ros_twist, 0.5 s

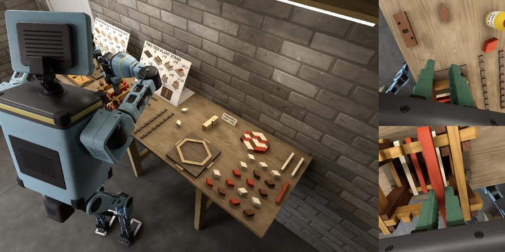R 458 34 170, 0 0 -100, -35 -94 0, 11. L 601 269 203, 0 0 -100, 65 -76 0, 22. Base. Camera -433 -754 1076, 63 23 -74, 34 -94 0

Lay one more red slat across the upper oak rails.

right_twist: {linear: {x: 0.003, y: 0.003, z: -0.016}, angular: {x: 0.00, y: 0.00, z: 0.00}}
right_gripper: {position: 0.000}
left_twist: {linear: {x: 0.000, y: 0.000, z: 0.000}, angular: {x: 0.00, y: 0.00, z: 0.00}}
left_gripper: {position: 0.022}
cmd_vel: {linear: {x: 0.000, y: 0.000}, angular: {z: 0.000}}
